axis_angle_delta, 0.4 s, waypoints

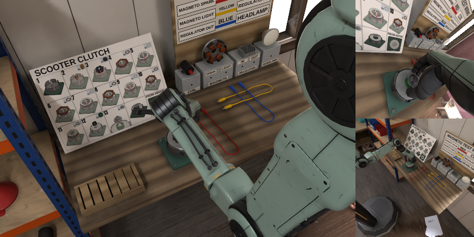R 570 -167 92, 1 0 -100, 49 -87 0, 53, tips 20 20 149, 31 92 150, 8 92 150, -13 48 80. Camera 29 248 856, 56 -41 -72, -64 -76 -6

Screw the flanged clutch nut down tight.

position: -0.1 0.2 -0.3; rotation: 0.14 -0.47 -0.87 0.2; gripper: 4.5; thumb: 0.0 0.6 0.0; index: 0.0 -0.5 0.0; middle: 0.0 -0.5 0.0; ring: 0.0 0.0 0.0
